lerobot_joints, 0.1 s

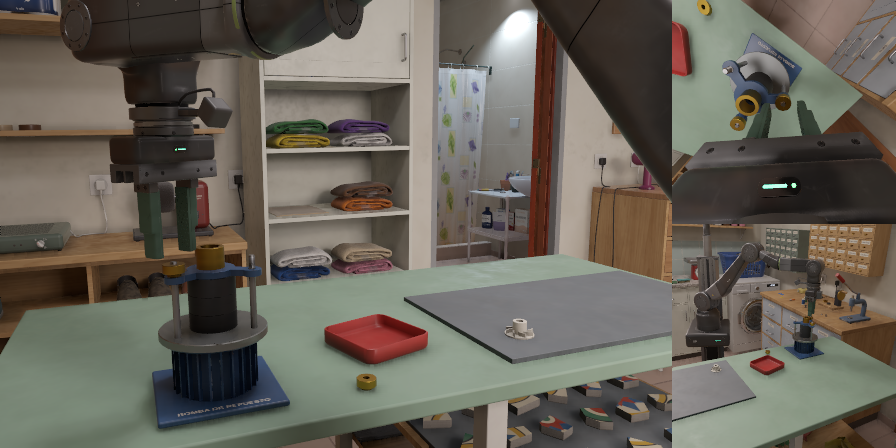R joints -59 53 36 0 92 1, 463 545 198, 0 0 -100, -85 53 0, 37. Torso joints 430. Camera -165 350 318, 99 1 -16, 1 -100 -1
{"j1.pos": -59.1, "j2.pos": 52.5, "j3.pos": 35.7, "j4.pos": -0.2, "j5.pos": 91.8, "j6.pos": 0.8, "grip.pos": 34, "t1.pos": 430.0}

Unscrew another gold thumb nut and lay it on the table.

{"j1.pos": -59.1, "j2.pos": 52.6, "j3.pos": 35.9, "j4.pos": -0.2, "j5.pos": 91.6, "j6.pos": 0.8, "grip.pos": 34, "t1.pos": 430.0}
